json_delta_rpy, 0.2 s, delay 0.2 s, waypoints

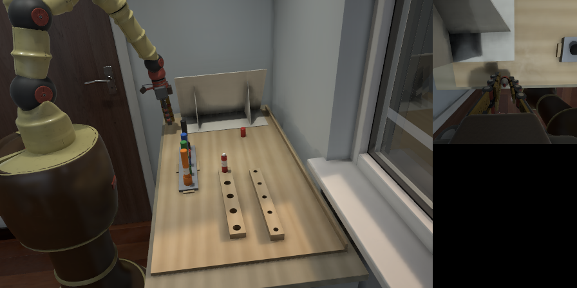R 406 395 81, 10 1 -100, 0 -100 -1, 20. Base. Camera 526 -1025 732, 6 87 -49, 99 -10 -7

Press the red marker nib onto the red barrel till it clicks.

{"arm": {"position": {"x": -1.9, "y": -52.3, "z": 57.0}, "rotation": {"roll": -0.6, "pitch": 0.6, "yaw": 0.0}, "grip": 0.08}, "base": {"forward": 0.1, "left": -0.5, "turn_left": 0.0}}
